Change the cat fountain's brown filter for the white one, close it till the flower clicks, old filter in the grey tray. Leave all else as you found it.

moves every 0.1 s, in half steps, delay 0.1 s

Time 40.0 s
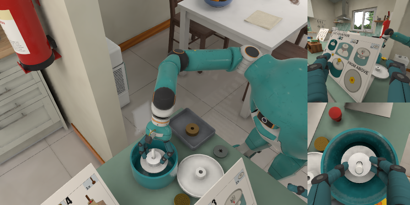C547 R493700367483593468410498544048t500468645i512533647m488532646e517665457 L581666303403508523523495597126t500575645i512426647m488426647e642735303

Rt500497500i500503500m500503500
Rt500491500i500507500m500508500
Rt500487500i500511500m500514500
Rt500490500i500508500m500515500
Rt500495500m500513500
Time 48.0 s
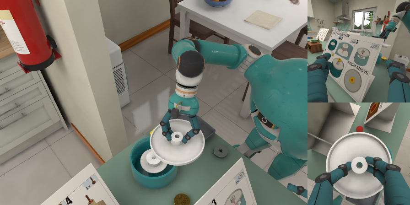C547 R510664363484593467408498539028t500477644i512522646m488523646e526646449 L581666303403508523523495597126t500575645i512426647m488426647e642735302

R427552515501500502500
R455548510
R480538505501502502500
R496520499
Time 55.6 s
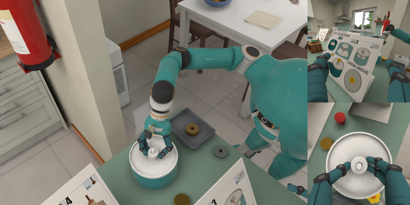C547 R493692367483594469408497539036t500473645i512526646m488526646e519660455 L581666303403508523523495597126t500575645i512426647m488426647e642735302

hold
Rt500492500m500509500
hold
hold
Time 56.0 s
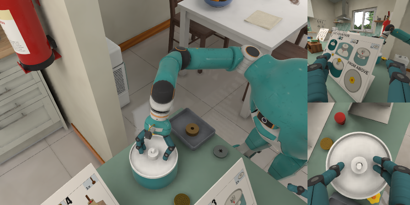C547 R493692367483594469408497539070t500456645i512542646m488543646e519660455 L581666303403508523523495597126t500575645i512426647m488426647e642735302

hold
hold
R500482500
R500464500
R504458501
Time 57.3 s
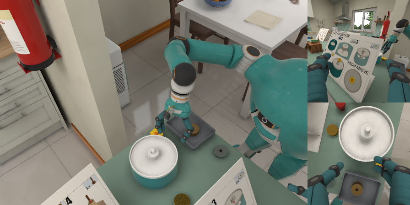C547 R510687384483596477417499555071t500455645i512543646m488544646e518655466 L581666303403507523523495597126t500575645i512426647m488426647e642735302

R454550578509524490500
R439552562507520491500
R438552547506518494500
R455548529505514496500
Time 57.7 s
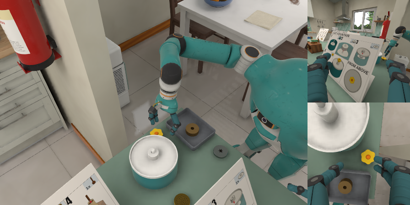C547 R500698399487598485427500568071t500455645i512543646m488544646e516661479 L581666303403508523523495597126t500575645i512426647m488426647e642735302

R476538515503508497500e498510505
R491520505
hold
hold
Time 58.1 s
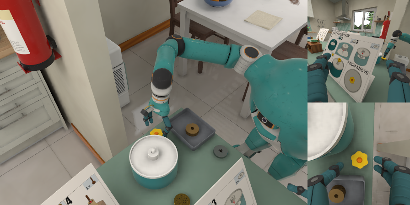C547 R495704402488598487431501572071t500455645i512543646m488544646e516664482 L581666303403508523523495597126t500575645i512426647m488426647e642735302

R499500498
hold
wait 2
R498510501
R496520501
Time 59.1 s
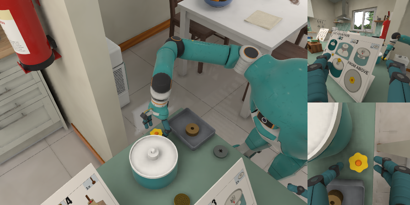C547 R494710402488598487430501572071t500455645i512543646m488544646e515666483 L581666303403508523523495597126t500575645i512426647m488426647e642735302

hold
R500504500
hold
hold
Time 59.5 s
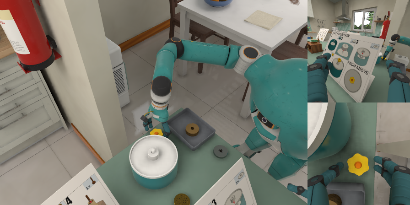C547 R494713402488598487430501572071t500455645i512543646m488544646e515668483 L581666303403508523523495597126t500575645i512426647m488426647e642735302

Rt500505500i500496500m500496500
Rt500513500i500488500m500488500
Ri500488500m500488500
Rt500512500i500488500m500488500
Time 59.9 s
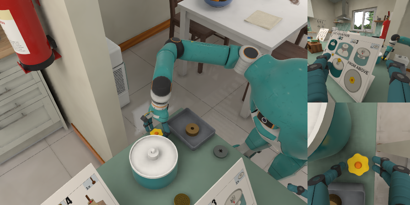C547 R494713402488598487430501572057t500463645i512537646m488537646e515668483 L581666303403508523523495597126t500575645i512426647m488426647e642735302

Rt500511500i500488500m500488500
Rt500504500i500497500m500496500
Rt500510497i500493498m500494498
Rt500521493i500485496m500486496
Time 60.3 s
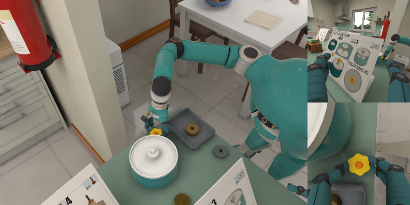C547 R494713402488598487430501572044t500469646i512530647m488530647e515668483 L581666303403508523523495597126t500575645i512426647m488426647e642735302

R500498500t500528488i500478493m500479493
R500486500t500527490m500479494
R500472500t500528489i500476492m500477493
R500456500i500476493
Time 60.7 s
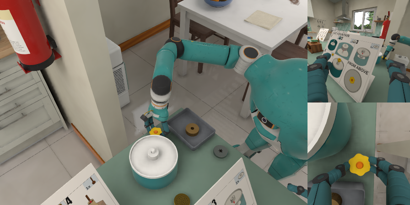C547 R494711402488598487430501572041t500472645i512530646m488530646e515667483 L580666303403508523523495597126t500575645i512426647m488426647e642735302

R500444500
R499450498
R501464497
R500482500
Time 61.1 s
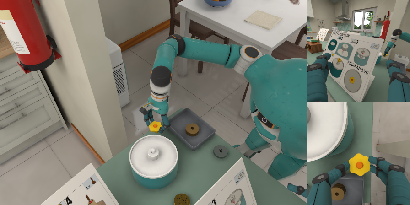C547 R494701402488598487430501572041t500472645i512530646m488530646e516663481 L581666303403508523523495597126t500575645i512426647m488426647e642735302

hold
hold
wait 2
R499484498500498500500
R500466494500494500500
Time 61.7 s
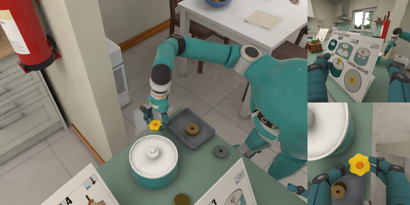C547 R494699402488598488430500572041t500472645i512530646m488530646e516662481 L581666303403508523523495597126t500575645i512426647m488426647e642735302

R500446481501488502500
R499432466503482501500
R498428448503476501500
R499434430501474502500
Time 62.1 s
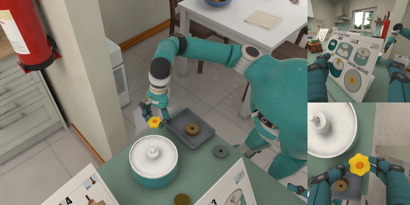C547 R494688398488599487425500566041t500472645i512530646m488530646e517657475 L581666303403508523523495597126t500575645i512426647m488426647e642735302

R498450416501474502500
R497468408501474502500
R496490410501476502500
R496504418501480502500
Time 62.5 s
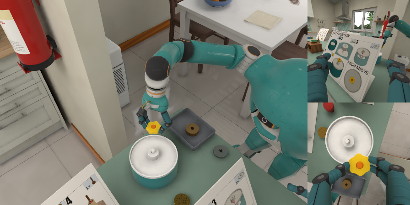C547 R494677381491599486413499550041t500472645i512530646m488530646e522651453 L581666303403508523523495597126t500575645i512426647m488426647e642735302

R498508439499486503500
R498506458499492503500
R497504480
hold
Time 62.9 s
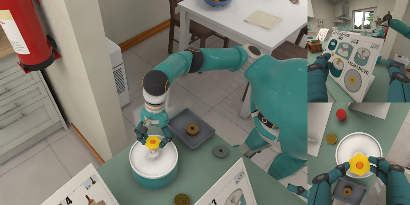C547 R493678367492599486408498539041t500472645i512530646m488530646e529650437 L581666303403508523523495597126t500575645i512426647m488426647e642735302

hold
hold
hold
hold
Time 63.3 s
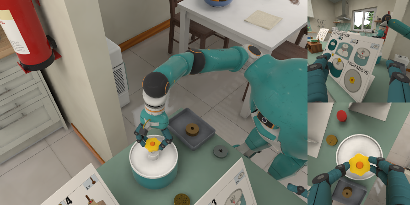C547 R493678366491599486408498539041t500472645i512530646m488530646e530650436 L581666303403508523523495597126t500575645i512426647m488426647e642735302

hold
R500508500
R500516500
R498520501
R498518501
R500510500
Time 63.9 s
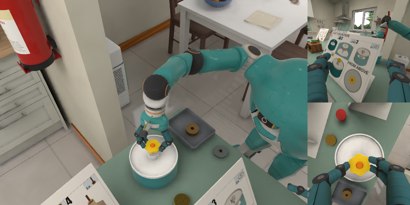C547 R493681366491599486408498539041t500472645i512530646m488530646e528652438 L581666303403508523523495597126t500575645i512426647m488426647e642735302

hold
hold
R500506500
R499512498
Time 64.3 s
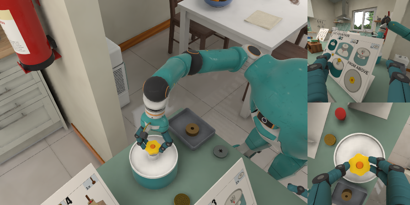C547 R493682367491599486408498539041t500472645i512530646m488530646e528652438 L581666303403508523523495597126t500575645i512426647m488426647e642735302

R497512499
R498510501
R498510501
hold
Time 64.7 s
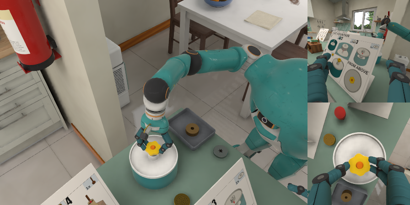C547 R493684367491599485408498539041t500472645i512530646m488530646e527653439 L581666303403507523523495597126t500575645i512426647m488426647e642735302

R497508499
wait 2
R497502499
R497496499
hold
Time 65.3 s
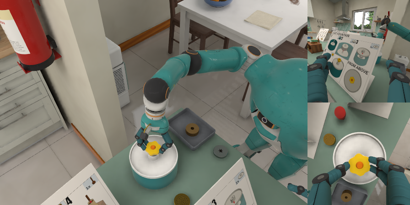C547 R493684367492599486408498539041t500472645i512530646m488530646e527653439 L581666303403508523523495597126t500575645i512426647m488426647e642735302

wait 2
Rt500514496i500487497m500488497
Rt500501500i500499500m500499500
Rt500499500i500501500m500501500
Rt500498500i500503500m500503500
Rt500498500i500504500m500504500
Rt500492500i500508500m500508500
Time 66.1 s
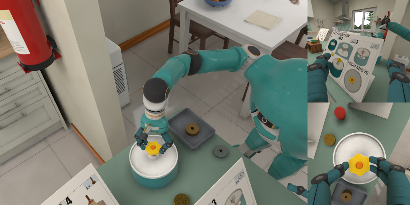C547 R493684366491599486408498539047t500468645i512532647m488532646e527653439 L581666303403508523523495597126t500575645i512426647m488426647e642735302

Rt500482500i500515500m500515500
Rt500484500
Rt500490500i500509500
Rt500497500
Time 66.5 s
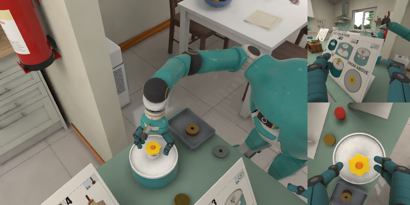C547 R493683366491599486408498539076t500452645i512545647m488546646e527653439 L581666303403508523523495597126t500575645i512426647m488426647e642735302

hold
hold
R500490500
R500474500
R503460501
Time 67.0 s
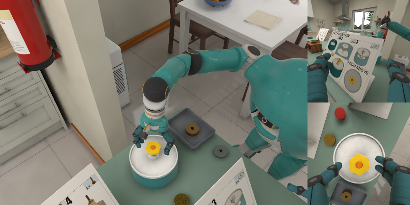C547 R493682366491599486408498539079t500451645i512547647m488547646e528652438 L580666303403508523523495597126t500575645i512426647m488426647e642735302

R505454507496500501500
R507448521491500503500
R514440540481500507500
R521436554475500507500
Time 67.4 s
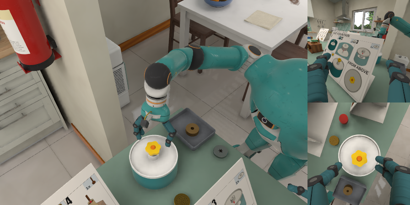C547 R494671369489598481408498539079t500451645i512547647m488547646e529648440 L581666303403508523523495597126t500575645i512426647m488426647e642735302

R525436563475500507500
R524442555477500506500
R519458540484498503500e493488564
R510474522492498503500
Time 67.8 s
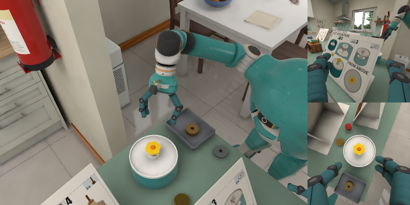C547 R499659380484592465408499540079t500451645i512548647m488547646e522646462 L581666303403507523523495597126t500575645i512426647m488426647e642735302

R503488509496500501500
R501498502
hold
hold
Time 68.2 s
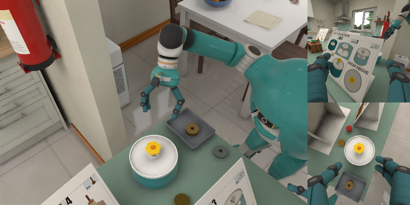C547 R500656383483590461408500539079t500451645i512548647m488547646e522644467 L581666303403508523523495597126t500575645i512426647m488426647e642735302

hold
hold
hold
hold
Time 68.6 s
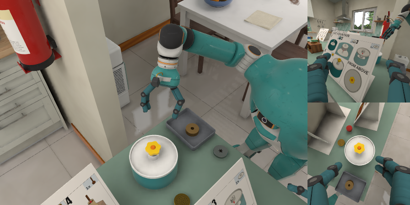C547 R500656383483591461408500539079t500451645i512548647m488547646e522644467 L581666303403508523523495597126t500575645i512426647m488426647e642735302

hold
hold
hold
hold
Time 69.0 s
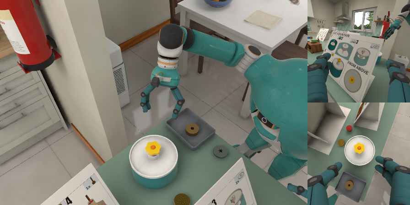C547 R500656383483591461408500539079t500451645i512548647m488547646e522644467 L581666303403508523523495597126t500575645i512426647m488426647e642735302

done
